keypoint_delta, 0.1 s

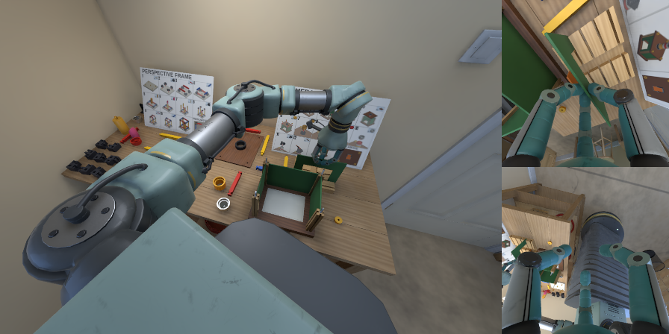R 527 278 -67, -24 96 17, -58 0 -82, 49, tips 0 -33 147, 28 16 147, -28 16 146. L 263 465 418, 0 100 0, 28 0 96, 5, tips 0 13 147, 9 -5 146, -6 -4 147. Base. Head 35 50. Camera 599, 0 77 64, 100 0 0

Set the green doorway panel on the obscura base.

R500500500502500503497500496t500501500i500500500m500500500 L501463501499500494502500504t500488494i487508493m509506492 B500500500
